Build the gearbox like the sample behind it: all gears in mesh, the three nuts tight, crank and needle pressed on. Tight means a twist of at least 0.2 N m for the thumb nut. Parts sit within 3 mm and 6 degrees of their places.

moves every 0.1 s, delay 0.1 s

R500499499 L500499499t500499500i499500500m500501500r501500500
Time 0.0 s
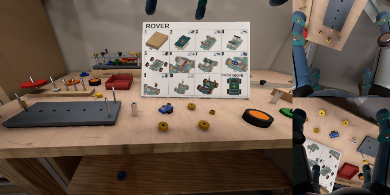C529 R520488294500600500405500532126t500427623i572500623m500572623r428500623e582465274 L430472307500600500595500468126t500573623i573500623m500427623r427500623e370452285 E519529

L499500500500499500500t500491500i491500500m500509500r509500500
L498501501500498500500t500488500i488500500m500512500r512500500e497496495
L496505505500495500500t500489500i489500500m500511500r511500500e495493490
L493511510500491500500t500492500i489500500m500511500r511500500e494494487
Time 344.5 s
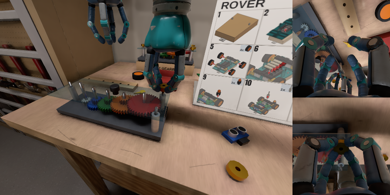C532 R509526304500600498545499411018t500484623i516500623m500515623r484500623e571474268 L474505337499600500493500600036t500525623i524500623m500475623r475500623e403460324 E526533

R500499499
hold
hold
R499499499
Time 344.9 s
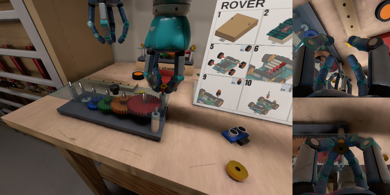C532 R509527304500600498546499411018t500484623i516500623m500515623r484500623e571474268 L474505337499600500493500600036t500525623i524500623m500475623r475500623e403460324 E526533

hold
hold
hold
R499499499
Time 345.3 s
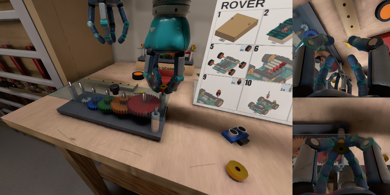C532 R509527304500600498545499411018t500484623i516500623m500515623r485500623e571474268 L474505337499600500493500600036t500525623i524500623m500475623r475500623e403460324 E526533

R500500499500501500500
R500499499500509500500
R499498499500519500500e500497500
R499498499500530499500
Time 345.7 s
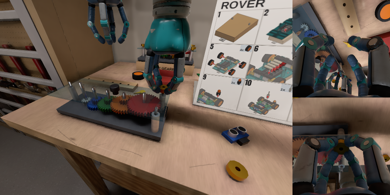C532 R509527304500600498541499409018t500484623i516500623m500515623r485500623e571474268 L474505337499600500493500600036t500525623i524500623m500475623r475500623e403460324 E526533

R499498499500538499500
R500498499500541499500
R500498499501541499500
R500498499501541499500
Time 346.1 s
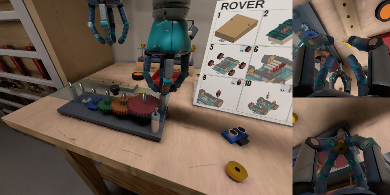C532 R509528304500600498489498401018t500484623i516500623m500515623r484500623e571475268 L474505337499600500493500600036t500525623i524500623m500475623r475500623e403460324 E526533

R500498499500542500500
R500498499500542500500
R499498499500541499500e499499500
R499498499500541499500
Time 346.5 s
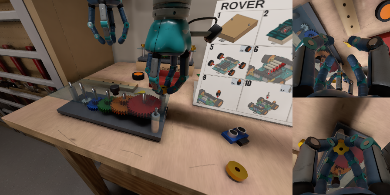C532 R509528304500600499433499426018t500484623i516500623m500515623r484500623e571476267 L474505337499600500493500600036t500525623i524500623m500475623r475500623e403460323 E526533

R499498499500541499500i477499486m499477486r524499485
R499498499500541499500
R499499499500542500500
R500498499500542500500
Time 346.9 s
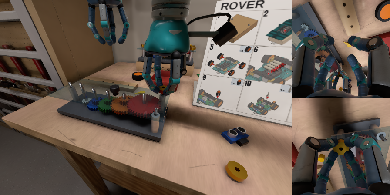C532 R509528304501600499402501478018t500484623i516500623m500515623r484500623e570477267 L474505337499600500493500600036t500525623i524500623m500475623r475500623e403460323 E526533

R500498498500541499500
R500498498500541499500
R500498498500541500500e502501500
R500498498500541500500
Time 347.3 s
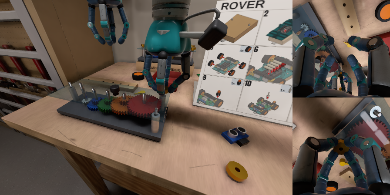C532 R509528305501600499408501540018t500484623i516500623m500515623r484500623e570479267 L474505337499600500493500600036t500525623i524500623m500475623r475500623e403460323 E526533

R500498498500542499500
R500498497500542499500
R499498497500541499500
R499498497500541499500
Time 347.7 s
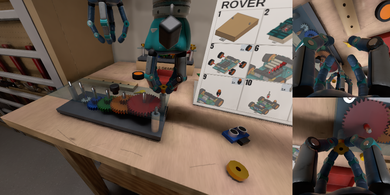C532 R509527305501600499449501586018t500484623i516500623m500515623r484500623e570479267 L474505337499600500493500600036t500525623i524500623m500475623r475500623e403459323 E526533

R499498497500541500500
R499498498500541500500
R499498498500542499500e500501499
R499498498500541499500
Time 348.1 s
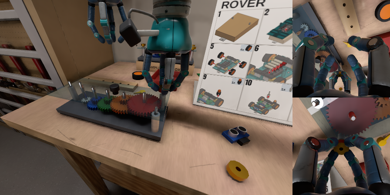C532 R509527305500600499508501600018t500484623i516500623m500515623r484500623e570481267 L474505337499600500493500600036t500525623i524500623m500475623r475500623e403459323 E526533

R499498498500541499500
R499498498501541500500
R499498498501540500500
R499498498500534500500
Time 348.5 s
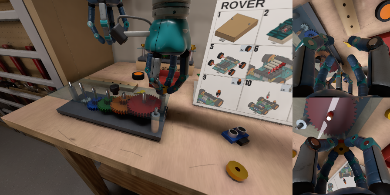C532 R509528304501600499565500576018t500484623i516500623m500515623r484500623e569483267 L474505337499600500493500600036t500525623i524500623m500475623r475500623e403460323 E526533

R499498499500525500500
R499498499500514500500
hold
hold
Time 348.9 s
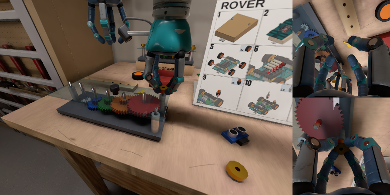C532 R509528304500600499589500546018t500484623i516500623m500515623r485500623e569485266 L474505337499600500493500600036t500525623i524500623m500475623r475500623e403460323 E526533

Rt500513493i482500490m499482490r519500489
Rt500504498i494500497m500493497r507500497
Rt500499500i501500500m500501500r499500500
Rt500498500i502500500m500502500r498500500
Rt500497500i503500500m500503500r497500500
Rt500496500i504500500m500503500r496500500
Rt500495500i505500500m500506500r494500500
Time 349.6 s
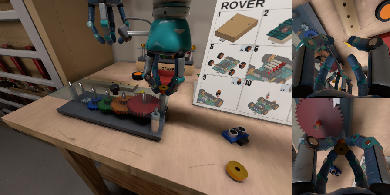C532 R509527304500600499589500546024t500481623i519500623m500519623r482500624e569485266 L474505337499600500493500600036t500525623i524500623m500475623r475500623e403460324 E526533

hold
R500498499i503500500
Rt500499500
hold
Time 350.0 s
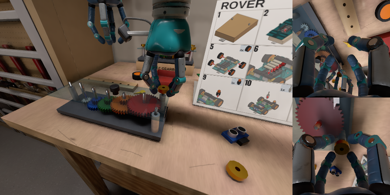C532 R509527304500600499589500546035t500476623i524500623m500524623r476500624e569485266 L474505337499600500493500600036t500525623i524500623m500475623r475500623e403460324 E526533

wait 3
R500498499500498500500
R500498499500488500500
R500498499500477500500
R499498499500464500500
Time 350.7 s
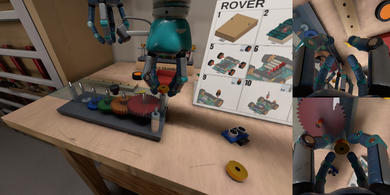C532 R509527304500600499583500556035t500476623i524500623m500524623r476500624e569484266 L474505337499600500493500600036t500525623i524500623m500475623r475500623e403460324 E526533

R499498499500454500500e502491501
R500498500500450501500
R500498500500450501500
R500498499500450500500
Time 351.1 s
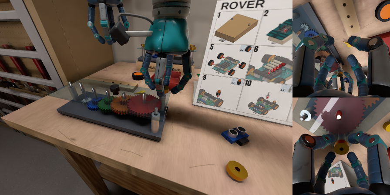C532 R509527304500600499529501596035t500476623i524500623m500524623r476500624e570482267 L474505337499600500493500600036t500525623i524500623m500475623r475500623e403460324 E526533

R499497499500449500500
R499497499499449501500
R500498499499449501500
R500499499500449501500
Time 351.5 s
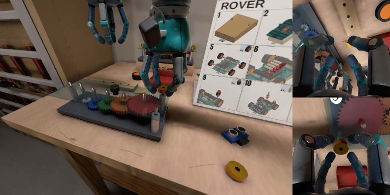C532 R509527304500600499455501589035t500476623i524500623m500524623r476500624e570480267 L474505337499600500493500600036t500525623i524500623m500475623r475500623e403460324 E526533

R499499499500450500500
R499498499500450500500e500493501
R500498500500449501500e501493501
R501498500500449501500e501495501
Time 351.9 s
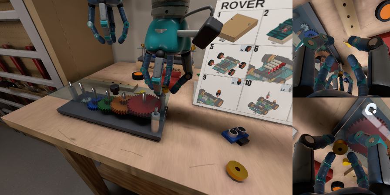C532 R509527304501600499406501534035t500476623i524500623m500524623r476500624e570478267 L474505337499600500493500600036t500525623i524500623m500475623r475500623e403460324 E526533

R500499499500449501500
R499498499500449500500
R500497500500450500500
R500498499500450501500
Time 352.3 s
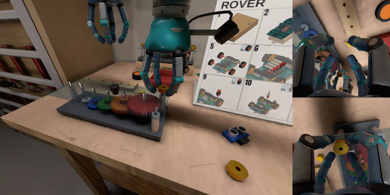C532 R509527304501600499409500459035t500476623i524500623m500524623r476500624e571476268 L474505337499600500493500600036t500525623i524500623m500475623r475500623e403460324 E526533

R499499499500449501500
R499499499500449500500
R499498499500450500500
R499498499500450501500
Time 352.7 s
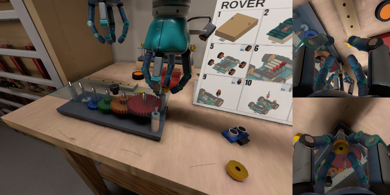C532 R509527304500600499462499407035t500476623i524500623m500524623r476500624e571475268 L474505337499600500493500600036t500525623i524500623m500475623r475500623e403460324 E526533

R500498499500449501500e500495501
R500499499500449500500e500494500
R500498499500451500500
R500498499500459500500
